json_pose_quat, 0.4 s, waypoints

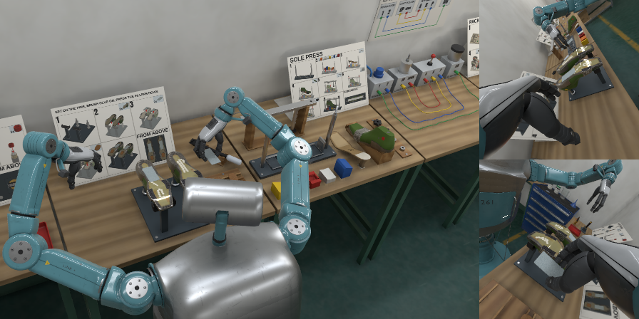R 525 -169 221, -18 -1 -98, -6 100 0, 32, tips 17 24 124, 21 71 125, 4 71 125. L 514 260 292, 0 0 -100, -42 91 0, 85, tips 15 3 125, 21 -97 125, 4 -97 125. Base. Camera -572 400 1433, 60 -38 -70, -45 -89 9
{"right": {"position": [0.525, -0.169, 0.221], "rotation": [0.088, 0.032, -0.996, 0.001], "gripper": 0.032, "thumb": [0.017, 0.024, 0.124], "index": [0.021, 0.071, 0.125], "middle": [0.004, 0.071, 0.125]}, "left": {"position": [0.514, 0.260, 0.292], "rotation": [0.001, 0.214, -0.977, -0.001], "gripper": 0.085, "thumb": [0.015, 0.003, 0.125], "index": [0.021, -0.097, 0.125], "middle": [0.004, -0.097, 0.125]}, "base": [0.000, 0.000, 0.000]}

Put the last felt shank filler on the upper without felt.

{"right": {"position": [0.548, -0.110, 0.219], "rotation": [0.107, 0.019, -0.994, -0.001], "gripper": 0.017, "thumb": [0.016, 0.031, 0.123], "index": [0.021, 0.067, 0.124], "middle": [0.004, 0.069, 0.125]}, "left": {"position": [0.515, 0.260, 0.292], "middle": [0.004, -0.098, 0.125]}}
